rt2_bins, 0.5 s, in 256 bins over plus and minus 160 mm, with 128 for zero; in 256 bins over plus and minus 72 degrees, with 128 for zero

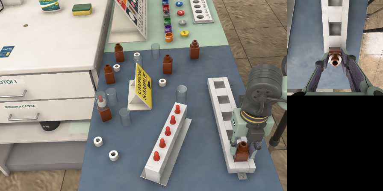R 469 230 64, 0 0 -100, -100 1 0, 35. Base. Camera 697 639 715, 5 -70 -71, -100 1 -8

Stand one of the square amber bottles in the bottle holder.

0 127 128 128 128 128 128 145 128 128 128
